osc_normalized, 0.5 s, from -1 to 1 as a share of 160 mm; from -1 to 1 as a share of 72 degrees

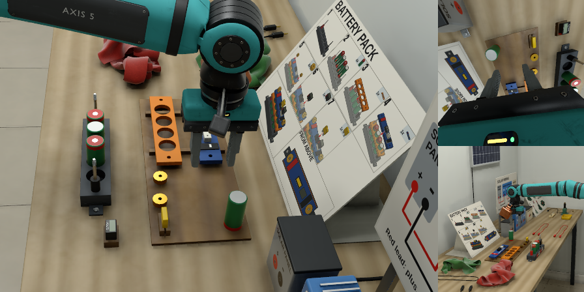R 784 -114 140, -1 0 -100, -100 -3 1, 47. Camera 648 -741 719, 17 74 -65, 99 -13 11

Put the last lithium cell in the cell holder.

[0.148, -0.083, -0.182, 0.000, 0.000, 0.000, 0.14]
